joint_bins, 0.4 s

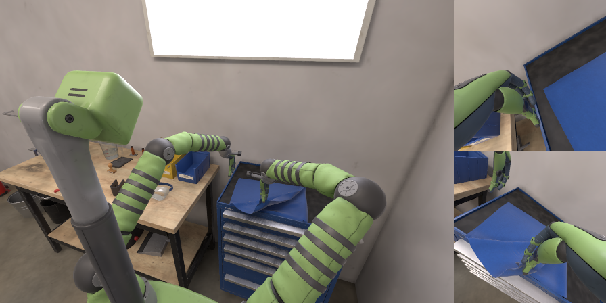R joints 28 32 51 110 -79 45 60, 634 -163 1070, -7 0 -100, 99 9 -7, 0, tips 14 30 147, 23 44 144, 5 43 144. L joints -23 52 -12 66 -32 39 38, 807 68 1057, -8 -1 -100, -99 -8 8, 28, tips 15 -22 147, 23 -64 143, 6 -66 143. Torso joints 522. Camera -174 -262 1761, 83 29 -48, 33 -94 -1

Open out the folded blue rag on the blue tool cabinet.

131 124 127 135 125 123 132 0 128 128 128 128 128 128 128 128 128 124 141 128 114 129 132 132 72 128 133 128 128 128 128 128 128 129 128
